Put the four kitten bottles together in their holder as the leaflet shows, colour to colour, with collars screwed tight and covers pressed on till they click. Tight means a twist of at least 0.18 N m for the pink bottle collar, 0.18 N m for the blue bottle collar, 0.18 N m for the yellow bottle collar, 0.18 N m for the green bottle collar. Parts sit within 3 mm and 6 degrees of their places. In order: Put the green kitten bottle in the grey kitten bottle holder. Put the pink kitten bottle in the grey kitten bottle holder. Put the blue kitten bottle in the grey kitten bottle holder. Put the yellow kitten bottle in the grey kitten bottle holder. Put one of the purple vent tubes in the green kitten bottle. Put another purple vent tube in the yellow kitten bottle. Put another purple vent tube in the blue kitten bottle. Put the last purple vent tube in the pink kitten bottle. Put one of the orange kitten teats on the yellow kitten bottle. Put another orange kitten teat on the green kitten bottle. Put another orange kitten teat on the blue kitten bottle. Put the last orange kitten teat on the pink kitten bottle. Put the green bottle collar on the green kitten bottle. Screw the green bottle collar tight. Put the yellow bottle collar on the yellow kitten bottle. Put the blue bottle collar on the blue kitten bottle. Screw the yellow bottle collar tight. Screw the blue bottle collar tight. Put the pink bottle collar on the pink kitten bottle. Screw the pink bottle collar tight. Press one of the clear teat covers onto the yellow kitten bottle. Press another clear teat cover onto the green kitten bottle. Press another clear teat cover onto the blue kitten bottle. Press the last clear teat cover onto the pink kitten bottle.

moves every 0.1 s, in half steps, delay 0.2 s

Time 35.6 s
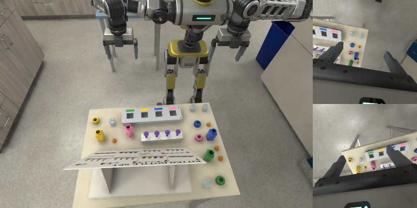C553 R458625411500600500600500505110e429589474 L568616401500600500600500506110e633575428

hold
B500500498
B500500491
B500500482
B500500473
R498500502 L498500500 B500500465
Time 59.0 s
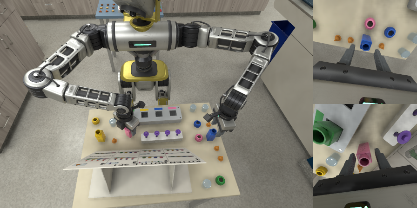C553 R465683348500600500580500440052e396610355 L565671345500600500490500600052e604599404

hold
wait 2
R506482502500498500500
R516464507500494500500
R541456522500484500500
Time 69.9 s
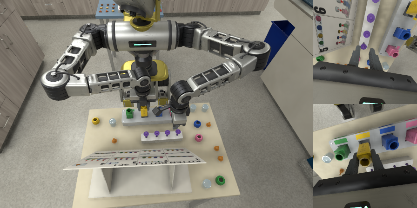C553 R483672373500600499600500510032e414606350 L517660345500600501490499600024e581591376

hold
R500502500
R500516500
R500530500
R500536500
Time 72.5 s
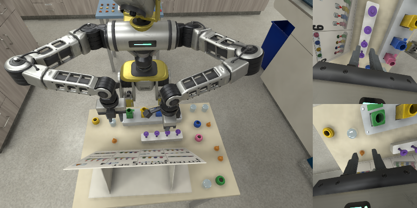C553 R450665351500600500600500510033e382603364 L507664344500600501490499600024e574592370

R392486453500500502500 L442520495
R400488457 L446520495498500500500
R422488464 L452516494
R447490475 L462514496
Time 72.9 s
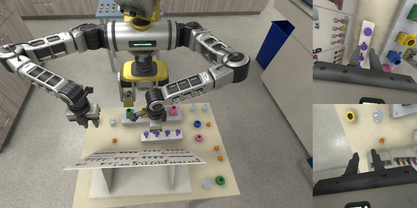C553 R426662341501600500600499509034e366603379 L495668343500600501490499600024e562595364

R475494485 L474510497
L482508499
hold
hold
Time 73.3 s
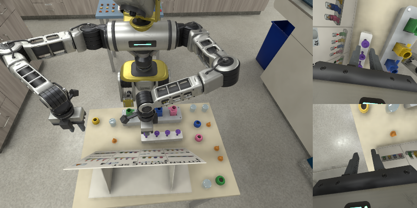C553 R416660336500600500600500510034e362603384 L487671342500600500490500600024e554597361

L500500500
hold
L500502500
L500514500
L500526500
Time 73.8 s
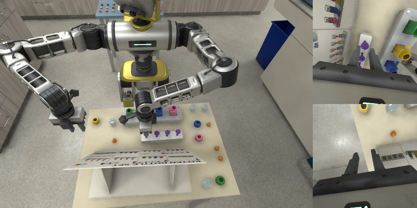C553 R416660336500600500600500510034e362603384 L486671342500600500490500600024e553597361

L500528500
L500524500
L500514500
hold
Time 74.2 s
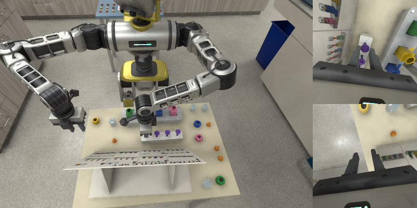C553 R416660336500600500600500510034e362603384 L486676342500600500490500600024e553599360

hold
L500500500500500500476
hold
hold
hold
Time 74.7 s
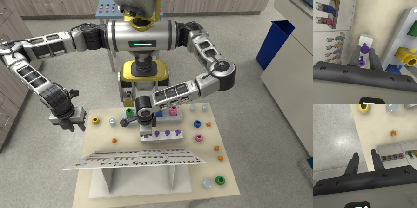C553 R416660336500600500600500510034e362603384 L486677342500600500490500600020e553600360

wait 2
L500480500
L500460500e502472504
L498444502
L492438506
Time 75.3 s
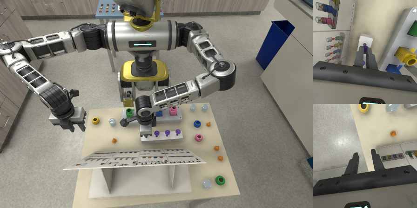C553 R416660336500600500600500510034e362603384 L486676342500600500490500600008e553600360

L469440530
L443448555
L427460572
L428470578
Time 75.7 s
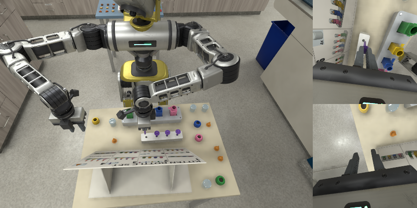C553 R416660336500600500600500510034e362603384 L484664344500600500490500599008e552592361

L436478581
L446482579
L463488566
L482496547
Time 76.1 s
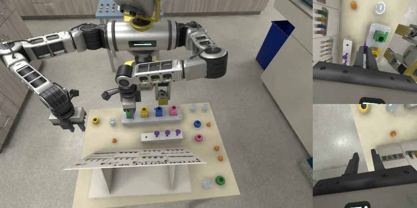C553 R416660336500600500600500509034e362603384 L469657360501600500490500600008e539587361

R500500500 L493498524
hold
L500500500
hold
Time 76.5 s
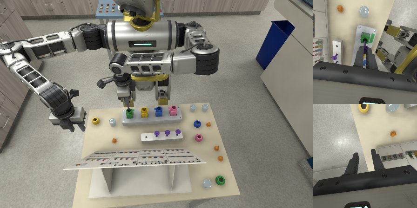C553 R416660336500600500600500509034e362603384 L464655371500600500490500600008e534585361

hold
hold
L500524498e498504498
L502550498
L500566500
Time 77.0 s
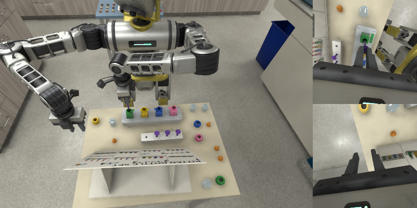C553 R416660337500600500600500510034e362603384 L464655371500600500490500600008e534585361

L500568500
L500554500
L498536502
L498518500
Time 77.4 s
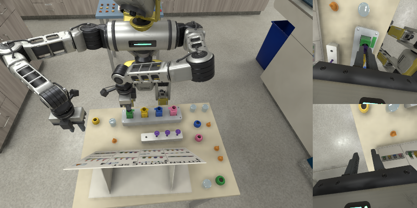C553 R416660336500600500600500509034e362603384 L464669371500600500490500600008e532591360

hold
hold
L500500500
hold
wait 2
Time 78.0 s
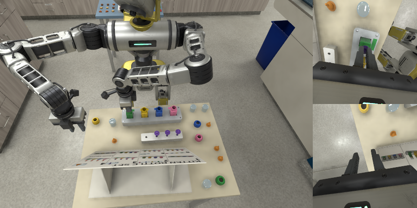C553 R416660336500600500600500509034e362603384 L464672371500600500490500600008e531593359

L500500500500500500516
hold
hold
hold
L504496498
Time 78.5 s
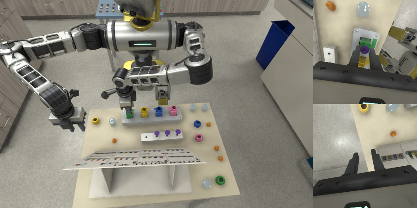C553 R416660336500600500600500509034e362603384 L464672371500600500490500600024e531593359

L512486491
L529482477
L556488455
L579498438
L591504427
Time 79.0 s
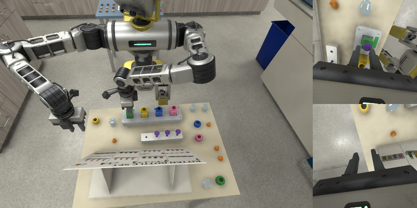C553 R416660337500600500600500510034e362603384 L467670369500600500490500600024e534592359

L594508425
L593510427
L583508436
L560504451
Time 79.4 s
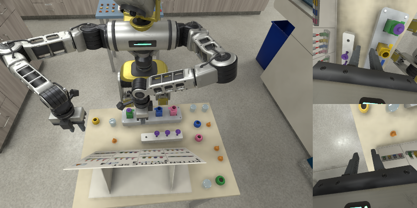C553 R416660336500600500600500510034e362603384 L485670354500600500490500600024e553593361

L536502468
L517502485
L506500496
hold
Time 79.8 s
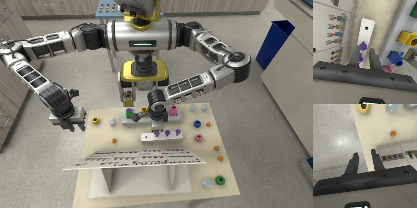C553 R416660336500600500600500509034e362603384 L498671343500600500490500600024e564595365

hold
hold
L498514500
L498528502
L500530502
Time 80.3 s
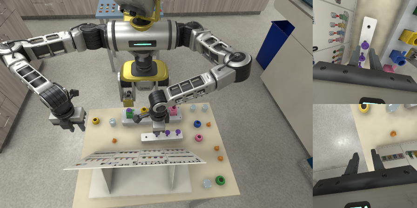C553 R416660336500600500600500509034e362603384 L499671343500600500490500600024e564595365

L500524500
L500514500
hold
hold
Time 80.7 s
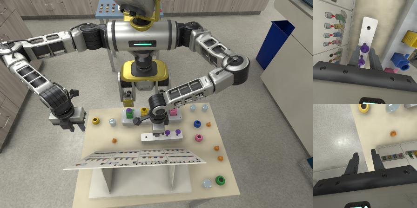C553 R416660336500600500600500510034e362603384 L499677343500600500490500600024e563598364

L500500500500500500476
hold
hold
hold
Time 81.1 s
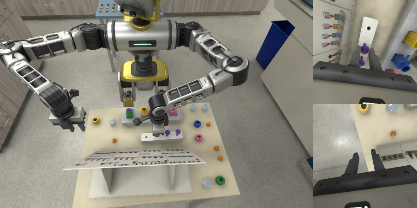C553 R416660336500600500600500510034e362603384 L499677343500600500490500600008e563598364

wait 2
L500482500e504484504
L500462500e504474506
L500446500e504468508
L496440506
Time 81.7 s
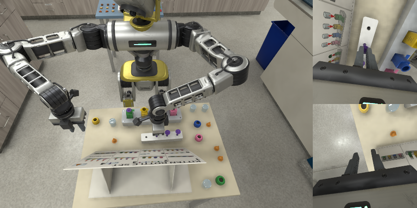C553 R416660336500600500600500510034e362603384 L499676343500600500490500600008e563597364

L479440529
L461446554
L450456575
L448466585
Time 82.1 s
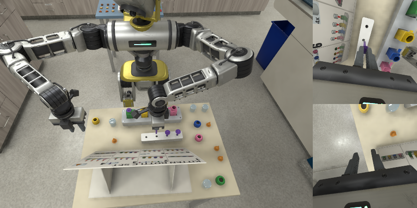C553 R416660336500600500600500510034e362603384 L497664346500600500490500600008e564590366

L452476586
L460484582e462476496
L473490563e472478499
L486496545
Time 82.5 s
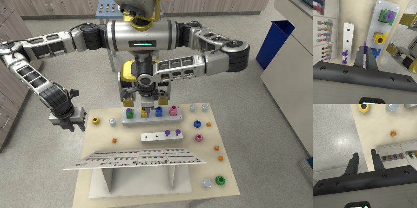C553 R416660336500600500600500509034e362603384 L487656363500600499490501600008e556584365

L495498524
hold
hold
hold
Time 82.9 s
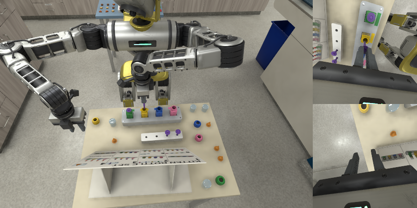C553 R416660337500600500600500510034e362603384 L483655373500600500490500600008e552581365

hold
L498524498
L496548498
L498566500
L500568500
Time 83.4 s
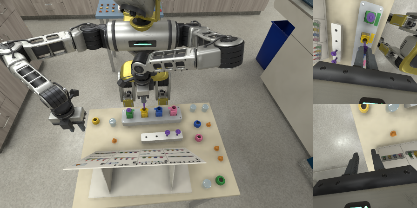C553 R416660337500600500600500510034e362603384 L483657373500600500490500600008e551582364

L500554500
L500536498
L500518500
hold
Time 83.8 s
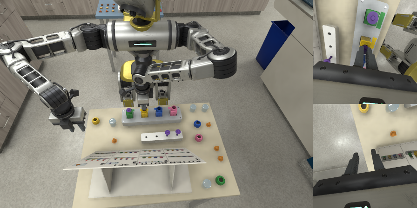C553 R416660336500600500600500509034e362603384 L482670373500600500490500600008e549589361

hold
L500502500500502500516
hold
hold
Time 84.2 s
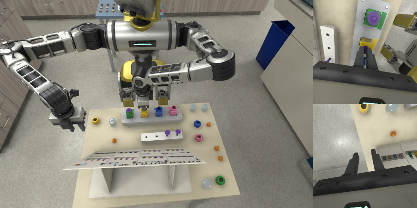C553 R416660337500600500600500509034e362603384 L482672373500600500490500600008e548590361

hold
L504494496
L510484492
L527480475
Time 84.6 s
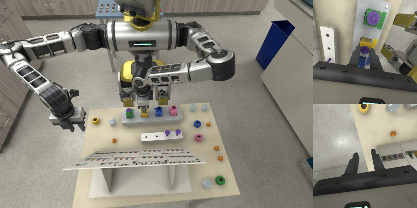C553 R416660337500600500600500509034e362603384 L482672373500600500491500600024e548590361

L550486451
L569496433
L578504422e575504526
L580508420e567508527
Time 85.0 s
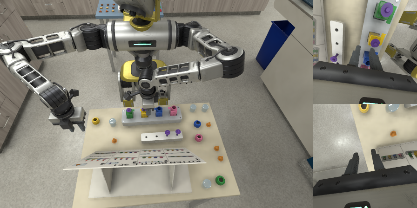C553 R416660337500600500600500509034e362603384 L490669365500600500491500600024e556589363

L574510422e555512523
L563508437e539510518
L548504454
L527502473
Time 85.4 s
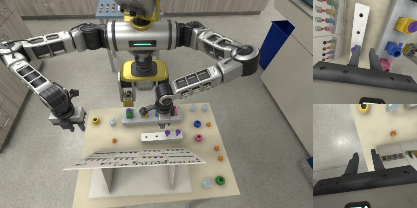C553 R416660336500600500600500510034e362603384 L506671349500600500491500600024e570591368

L511502489
L502500498500498500500
hold
hold
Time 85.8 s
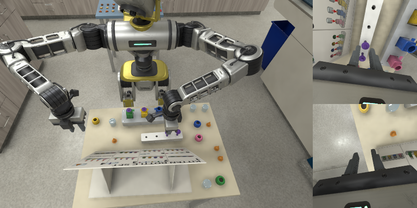C553 R416660336500600500600500509034e362603384 L511671344500600500491500600024e574592370

hold
L500516502
L500530504
L500532502
L500524500
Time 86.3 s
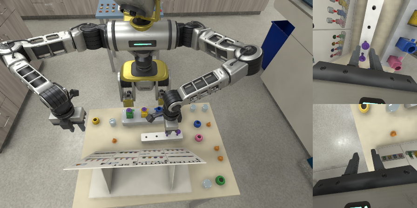C553 R416660337500600500600500509034e362603384 L511672344500600500490500600024e574592370

L500514500
hold
hold
L500500500500500500476
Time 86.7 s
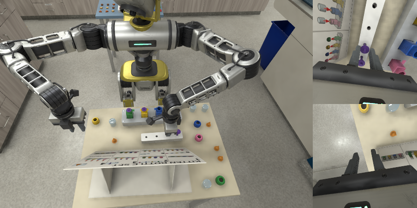C553 R416660336500600500600500510034e362603384 L511677344500600500490500600024e573595369

hold
hold
hold
hold
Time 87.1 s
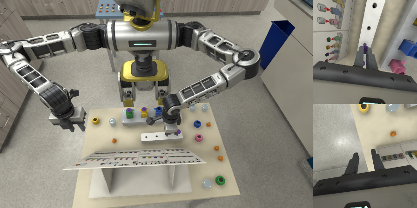C553 R416660336500600500600500510034e362603384 L511677344500600500490500600008e573595369

hold
L500478500
L500454500
L498434506
L493430518
L477434553e499456512
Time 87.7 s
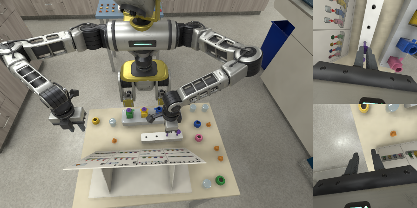C553 R416660336500600500600500509034e362603384 L511671344500600500490500600008e574593370

L462446588e493452510
L461460608
L465472608
L476484587
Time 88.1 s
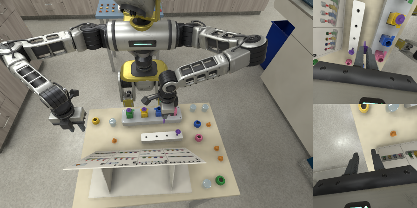C553 R416660337500600500600500509034e362603384 L506658358500600499490501600008e574584373

L485494561
L494500532
hold
L500500500
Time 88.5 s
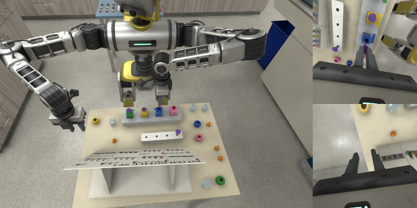C553 R416660337500600500600500509034e362603384 L501655374500600500490500600008e571579373

hold
L500504500
L498524500
L498546500
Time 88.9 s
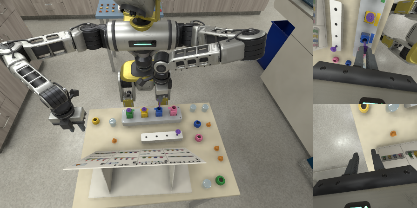C553 R416660336500600500600500510034e362603384 L501655375500600500490500600008e571579373

L498562500
L500566500e485530481
L500554500e487524485
L500536500e492516490
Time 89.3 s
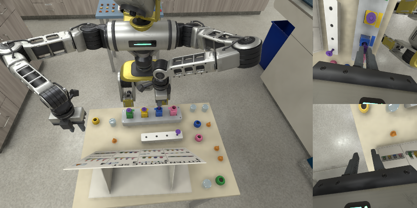C553 R416660336500600500600500510034e362603384 L501665375500600501490499600008e569584370

L500518500
hold
hold
hold
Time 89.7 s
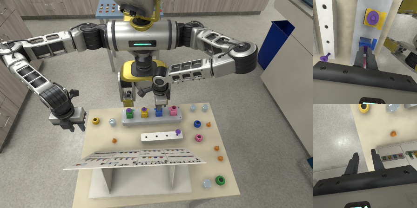C553 R416660337500600500600500510034e362603384 L501672375500600500490500600008e567588368

L500500500500500500516
hold
hold
hold
L502494496
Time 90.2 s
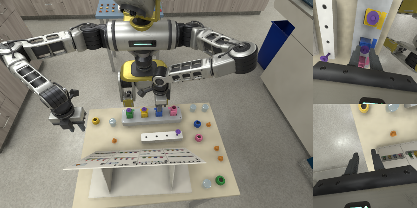C553 R416660336500600500600500509034e362603384 L501672375500600500490500600024e567587368

L506484492
L519482475
L540488452
L555496431
L564504419
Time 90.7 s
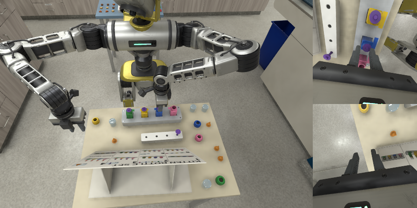C553 R416660337500600500600500509034e362603384 L503670372500600500490500600024e569586369

L564508417
L560510421
L549508435e519508513
L536506452e510502507
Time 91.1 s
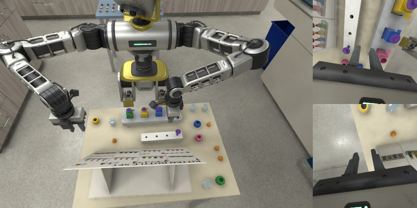C553 R416660336500600500600500510034e362603384 L515670356500600500490500600024e580589375

L521500471
L509500488
hold
hold
